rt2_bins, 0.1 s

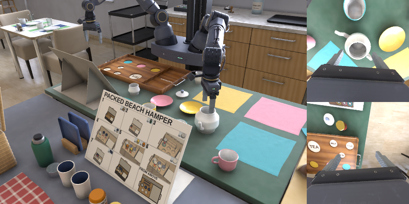R 461 -457 223, 0 0 -100, 18 -98 0, 110. L 615 501 134, 0 0 -100, -71 -70 0, 90. Base. Camera 1486 924 711, -66 -56 -51, -63 77 -3

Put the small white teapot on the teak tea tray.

0 128 128 128 128 128 128 0 128 128 123 128 127 128 59 128 128 128
